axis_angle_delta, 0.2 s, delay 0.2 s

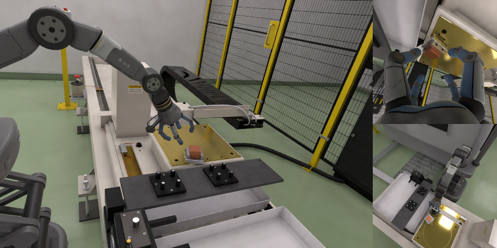R 625 8 398, 53 2 -85, 26 95 19, 71, tips 0 -43 123, 42 0 123, 0 42 123, -42 0 123. Camera 308 -660 785, 41 81 -42, 91 -39 14

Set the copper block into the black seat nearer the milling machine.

position: 0.0 0.0 -2.2; gripper: 7.1; thumb: 0.0 0.0 0.0; index: 0.0 0.0 0.0; middle: 0.0 0.0 0.0; ring: 0.0 0.0 0.0
